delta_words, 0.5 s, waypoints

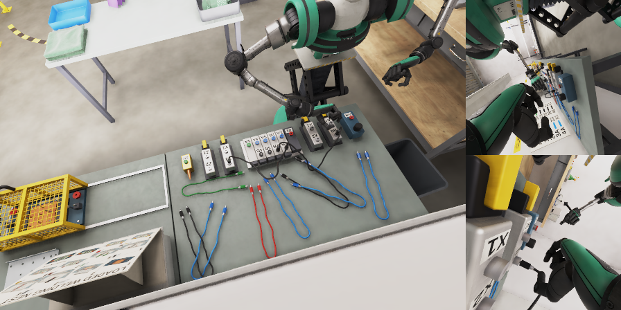R 393 874 575, 64 28 -71, 75 -4 66, 12, tips 18 28 107, 17 65 107, 7 44 71, -10 41 62, -21 39 56. L 663 825 733, -21 42 -88, 97 0 -24, 12, tips 17 -28 106, 17 -66 108, 6 -44 74, -10 -40 66, -21 -39 59. Base. Camera 992, -8 89 45, 100 9 0

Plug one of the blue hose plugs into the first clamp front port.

R left 61 up 23 away 23 tipaway 7 cw 11 tipleft 8 close 1t500500500i500500500m500499503r500499503l501499503 L right 0 open 1t500500500i500500500m500500500r500499500l500500499
